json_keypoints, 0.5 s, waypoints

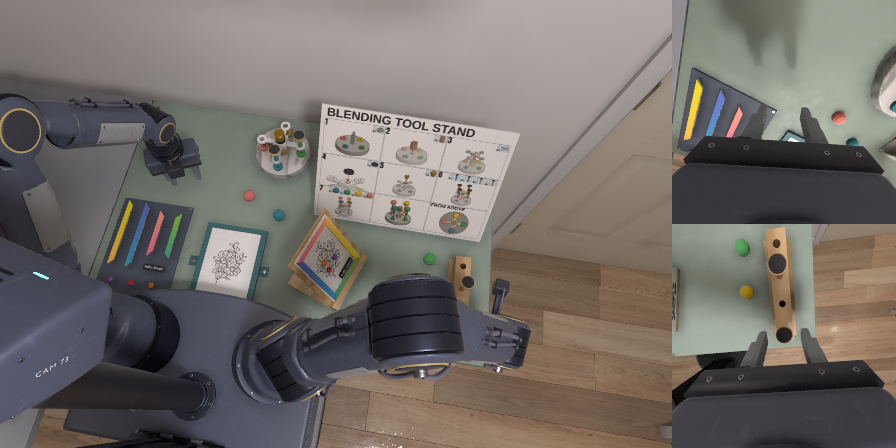R 197 -524 129, 26 0 -97, 0 -100 0, 47. L 445 166 94, 0 0 -100, 44 -90 0, 48. Base. Camera -9 -276 1105, 36 6 -93, 17 -99 0
{"right": {"points": [165.4, -524.5, 245.1, 196.7, -490.6, 129.3, 196.5, -558.1, 129.1]}, "left": {"points": [445.2, 165.5, 213.8, 460.2, 135.1, 93.8, 430.7, 195.9, 93.8]}, "base": [0.0, 0.0, 0.000]}

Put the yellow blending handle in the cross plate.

{"right": {"points": [163.6, -521.7, 203.2, 194.7, -489.9, 87.2, 194.9, -554.4, 87.5]}, "left": {"points": [445.3, 165.3, 213.8, 460.2, 135.0, 93.8, 430.8, 195.8, 93.8]}, "base": [0.2, 0.2, 0.000]}
